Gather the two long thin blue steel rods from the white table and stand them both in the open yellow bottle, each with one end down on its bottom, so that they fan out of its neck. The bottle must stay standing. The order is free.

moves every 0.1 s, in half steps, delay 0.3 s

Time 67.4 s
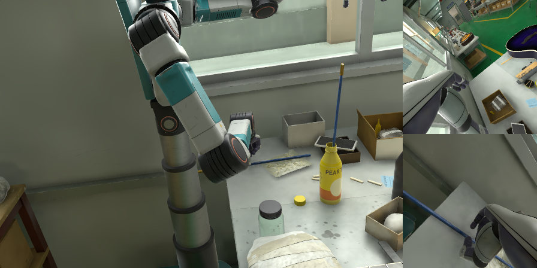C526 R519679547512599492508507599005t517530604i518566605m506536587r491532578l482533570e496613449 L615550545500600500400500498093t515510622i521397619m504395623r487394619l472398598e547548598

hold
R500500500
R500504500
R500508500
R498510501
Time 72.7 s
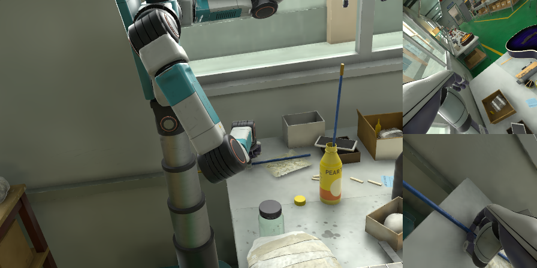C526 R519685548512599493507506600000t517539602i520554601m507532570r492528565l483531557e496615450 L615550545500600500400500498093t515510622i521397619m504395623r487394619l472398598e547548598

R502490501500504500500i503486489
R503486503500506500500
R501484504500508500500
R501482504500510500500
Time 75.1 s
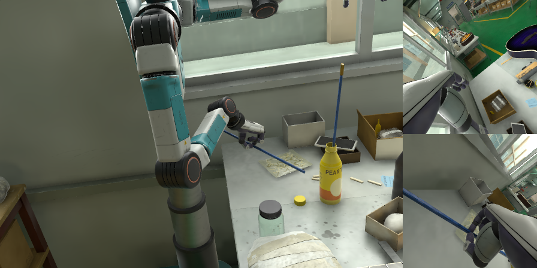C526 R524665547505600498591496542000t517539603i520554602m507532570r492528565l483531557e466625461 L616550545500600500400500498093t515510622i521397619m504395623r487394619l472398598e547548598

R512476492514532490500
R512476492514532490500
R514474491515532489500e474500516
R516472491515530487500e477500515
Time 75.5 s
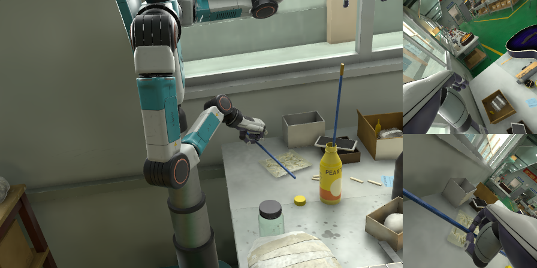C526 R527660545512599506598488517000t517539603i520554602m507532570r492528565l483531557e458626465 L616550545500600500400500498093t515510622i521397619m504395623r487394619l472398598e547548598

R517470488516528485500e477500513
R519466486518528484500e480500508
R521464485520526483500e492498500
R524464484519524481500e496498499
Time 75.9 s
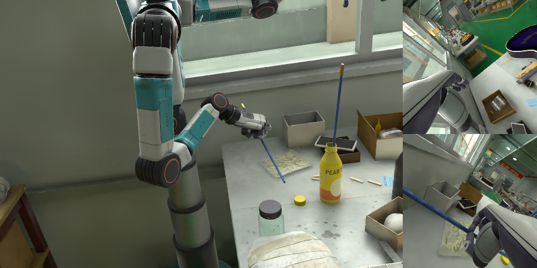C526 R531654544523596514597478492000t517539603i520554602m507532570r492528565l483531557e452626469 L616550545500600500400500498093t515510622i521397619m504395623r487394619l472398598e547548598

R526464482519524481500
R523464480521524481500
R523464478521524481500t504516490
R525464478519524481500e503502503
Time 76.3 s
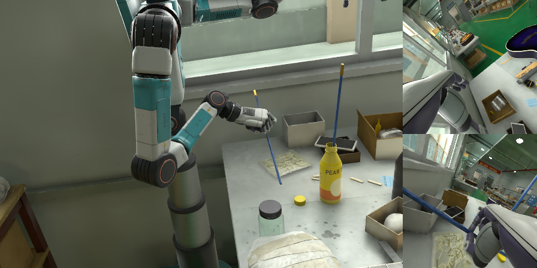C526 R537646540539589522590469469000t517539603i520554602m507532570r492528565l483531557e449626470 L616550545500600500400500498093t515510622i521397619m504395623r487394619l472398598e547548598

R525464478520524483500e509502501
R524464476520524483500e501500510
R521464475519526481500e496500514
R520464475521526481500e510504505
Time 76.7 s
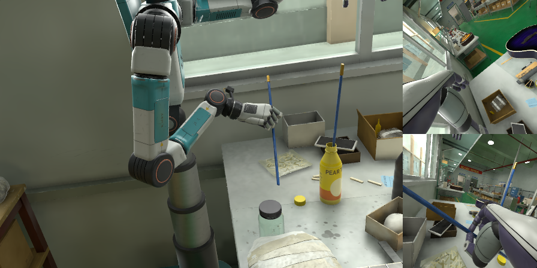C526 R542639536554580526579464450000t517539603i520554602m507532570r492528565l483531557e447626471 L615550545500600500400500498093t515510622i521397619m504395623r487394619l472398598e547548598

R521462473521524481500e522504497
R521462473519524481500e516504504
R516462472519524481500e513504509
R513460473519524481500e525504501
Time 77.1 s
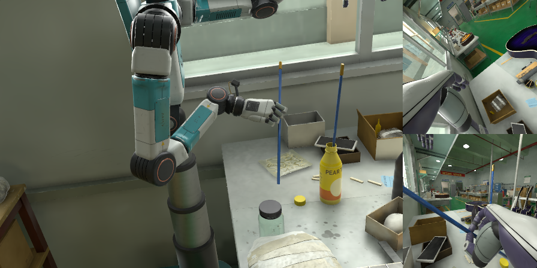C526 R548629530571566526560464428000t517539603i520554602m507532570r492528565l483531557e448626473 L615550545500600500400500498093t515510622i521397619m504395623r487394619l472398598e547548598

R511458469522524483500e524504503
R513458467522524483500e514504512
R511456467519526481500e527502506
R508452466519526481500e532502503
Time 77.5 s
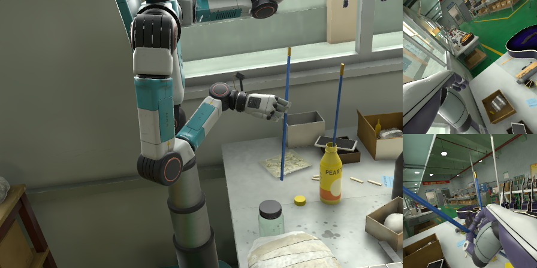C526 R553620523584551521541469414000t517539603i520554602m507532570r492528565l483531557e453627473 L615550545500600500400500498093t515510622i521397619m504395623r487394619l472398598e547548598

R509450462520524483500e521504513
R508446458520524483500e513504521
R507438454521524481500e516504524
R506432452521524481500e520502525
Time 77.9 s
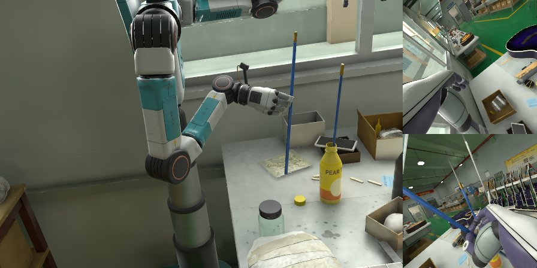C526 R555610515593536511519480404000t517539603i520554602m507532570r492528565l483531557e458628474 L615550545500600500400500498093t515510622i521397619m504395623r487394619l472398598e547548598

R507428448520524483500e528502529
R510426445518524484500e536502529
R515432447516520485500e544500528
R523440453513518488500e549498525
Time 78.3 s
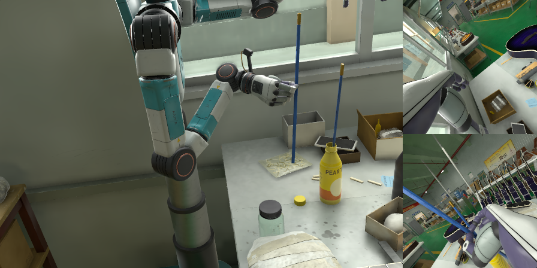C526 R557595504598522499500495400000t517539603i520554602m507532570r492528565l483531557e462629479 L615550545500600500400500498093t515510622i521397619m504395623r487394619l472398598e547548598

R529452460510512491500e551496518
R534464467506508494500e547494509
R534476475
R533486484
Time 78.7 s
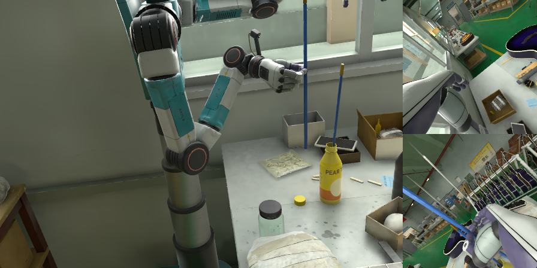C526 R562580492598512486485508401000t517539603i520554602m507532570r492528565l483531557e471629485 L615550545500600500400500498093t515510622i521397619m504395623r487394619l472398598e547548598

R526496490
R517498495
R508500498
hold
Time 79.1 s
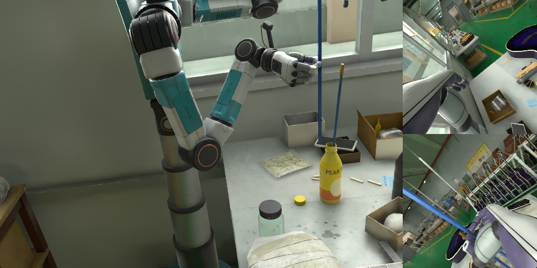C526 R569576487598511484483510402000t517539603i520554602m507532570r492528565l483531557e480627486 L615550545500600500400500498093t515510622i521397619m504395623r487394619l472398598e547548598

hold
R500498500
hold
R502498499502500499500
R504498499504500499500
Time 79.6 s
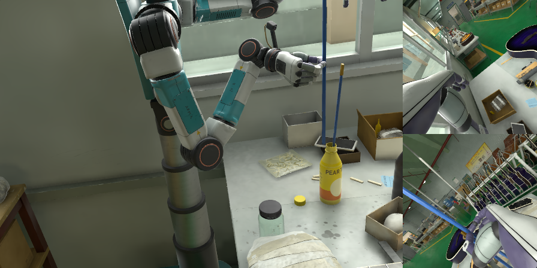C526 R571576487598511484483510402000t517539603i520554602m507532570r492528565l483531557e481627486 L615550545500600500400500498093t515510622i521397619m504395623r487394619l472398598e547548598

R505498496504500499500e512498490
R505500496504500499500e515496481
R505500494504500499500e514496479
R505500494506500498500e514496483
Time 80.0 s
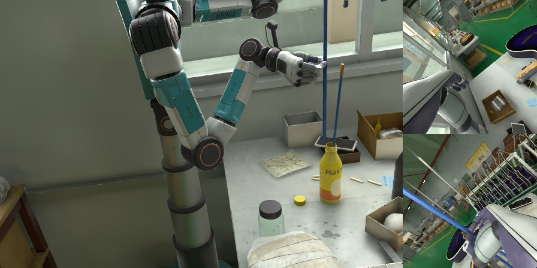C526 R572576486598511484483511402000t517539603i520554602m507532570r492528565l483531557e482627486 L615550545500600500400500498093t515510622i521397619m504395623r487394619l472398598e547548598

R506500498
R506500500
R507500502
R507502504
